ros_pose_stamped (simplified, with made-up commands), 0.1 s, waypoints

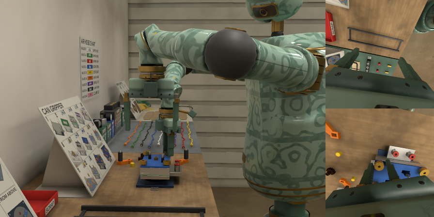R 400 -78 88, 1 0 -100, -42 91 -1, 33. L 423 254 233, 1 1 -100, -100 -3 -1, 108. Base. Camera 324 1140 384, 8 -99 -12, -100 -8 0
right_pose: {position: {x: 0.4005, y: -0.0777, z: 0.0880}, orientation: {x: -0.215, y: 0.977, z: -0.003, w: 0.005}}
right_gripper: {position: 0.0331}
left_pose: {position: {x: 0.4228, y: 0.2541, z: 0.2326}, orientation: {x: -0.719, y: 0.695, z: 0.002, w: 0.009}}
left_gripper: {position: 0.1079}
base: {forward: 0.0000, left: 0.0000, turn_left: 0.000}

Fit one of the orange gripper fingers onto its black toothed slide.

right_pose: {position: {x: 0.4009, y: -0.0797, z: 0.0878}, orientation: {x: -0.409, y: 0.912, z: -0.003, w: 0.003}}
left_pose: {position: {x: 0.4222, y: 0.2537, z: 0.2317}, orientation: {x: -0.723, y: 0.691, z: 0.000, w: 0.006}}
base: {forward: 0.0001, left: -0.0002, turn_left: 0.000}
